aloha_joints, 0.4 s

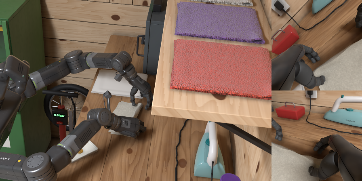R joints 125 20 -87 82 -107 52 -97, 687 68 20, 8 59 -80, 100 -1 10, 45, tips 14 17 124, 24 76 125, 6 76 125, -10 40 66, -21 39 60. L joints 128 42 -83 74 84 -77 26, 700 244 21, -1 -3 -100, -99 15 0, 44, tips 15 -17 124, 24 -76 126, 6 -76 125, -10 -41 66, -22 -39 60. Torso joints 78. Camera 805 -1278 1103, -7 83 -55, 99 12 5
[2.237, 0.726, -1.451, 1.298, 1.462, -1.345, 0.449, 0.46, 0.015, -0.017, 0.124, 0.024, -0.076, 0.126, 0.006, -0.076, 0.125, -0.010, -0.041, 0.066, -0.022, -0.039, 0.060, 2.181, 0.353, -1.518, 1.439, -1.866, 0.915, -1.696, 0.47, 0.014, 0.017, 0.124, 0.024, 0.076, 0.125, 0.006, 0.076, 0.125, -0.010, 0.040, 0.066, -0.021, 0.039, 0.060, 0.078]

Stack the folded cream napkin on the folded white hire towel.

[2.223, 0.733, -1.452, 1.314, 1.453, -1.334, 0.458, 0.46, 0.015, -0.017, 0.124, 0.024, -0.076, 0.126, 0.006, -0.077, 0.125, -0.010, -0.041, 0.066, -0.021, -0.039, 0.060, 2.173, 0.354, -1.521, 1.439, -1.873, 0.908, -1.696, 0.46, 0.015, 0.018, 0.125, 0.024, 0.076, 0.125, 0.006, 0.076, 0.125, -0.010, 0.041, 0.066, -0.022, 0.040, 0.059, 0.077]
